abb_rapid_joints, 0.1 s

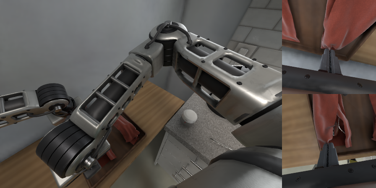R joints 95 -1 -103 122 -108 75 -76, 249 82 77, 19 16 -97, 40 -91 -7, 2. L joints 81 37 -96 112 -121 84 -78, 454 138 45, 33 10 -94, -40 92 -4, 2. Torso joints 483. Base. Head -22 45. Camera 115 -30 449, 66 -27 -71, -38 -93 0
T_ROB_R: MoveAbsJ [95.3,-1.4,-103.3,122.3,-107.7,74.7,-75.8], vmax, fine, tool0;
T_ROB_R: g_MoveTo 1.7;
T_ROB_L: MoveAbsJ [80.6,37.4,-95.8,111.5,-121.3,83.6,-78.2], vmax, fine, tool0;
T_ROB_L: g_MoveTo 1.8;
Set_torso [483.3];
Set_base [0.0,0.0,0.0];
Set_head [-22.0,45.0];

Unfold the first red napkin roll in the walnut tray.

T_ROB_R: g_MoveTo 0.0;
T_ROB_L: MoveAbsJ [81.0,32.4,-96.6,107.6,-120.5,86.5,-78.3], vmax, fine, tool0;
T_ROB_L: g_MoveTo 2.4;
Set_base [0.1,0.0,0.0];
